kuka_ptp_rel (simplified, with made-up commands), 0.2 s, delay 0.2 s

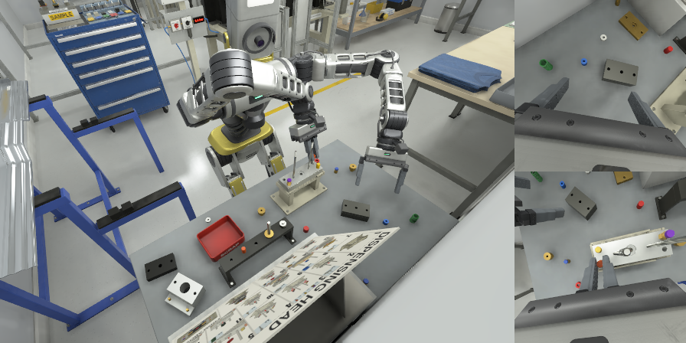R joints 131 -1 -109 120 -85 66 118, 324 45 144, 42 -1 -91, -1 -100 0, 10. L joints 94 55 -102 104 -87 46 -5, 509 158 84, 35 -46 -82, -80 -60 0, 109. Torso joints 339. Base. Camera 722 -428 714, -58 36 -73, 57 82 -5

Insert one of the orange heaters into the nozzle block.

R: PTP_REL {A1 -0.68, A2 -0.61, A3 -0.87, A4 0.12, A5 -1.20, A6 -0.56, A7 0.99}
R: GRIP(0.4)
